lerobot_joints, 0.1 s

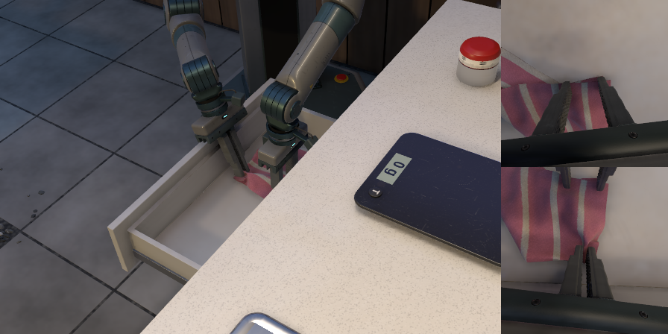R joints 3 6 -2 98 18 -84 143, 530 -210 25, 26 22 -94, 64 -76 0, 7. L joints 57 -16 -100 28 77 -62 -86, 611 -120 15, -3 -2 -100, 71 -71 -1, 43. Torso joints 627. Camera 1648 -267 1076, -73 5 -68, 16 98 -9
{"right_j1.pos": 2.8, "right_j2.pos": 5.8, "right_j3.pos": -2.2, "right_j4.pos": 97.8, "right_j5.pos": 18.1, "right_j6.pos": -83.9, "right_j7.pos": 143.3, "right_grip.pos": 6, "left_j1.pos": 57.0, "left_j2.pos": -15.7, "left_j3.pos": -100.4, "left_j4.pos": 27.7, "left_j5.pos": 76.8, "left_j6.pos": -62.2, "left_j7.pos": -85.8, "left_grip.pos": 34, "t1.pos": 626.8}

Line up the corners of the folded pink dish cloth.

{"right_j1.pos": 2.8, "right_j2.pos": 5.8, "right_j3.pos": -2.2, "right_j4.pos": 97.8, "right_j5.pos": 18.1, "right_j6.pos": -84.0, "right_j7.pos": 143.3, "right_grip.pos": 5, "left_j1.pos": 57.0, "left_j2.pos": -14.7, "left_j3.pos": -100.8, "left_j4.pos": 29.9, "left_j5.pos": 76.1, "left_j6.pos": -61.8, "left_j7.pos": -84.3, "left_grip.pos": 26, "t1.pos": 626.5}
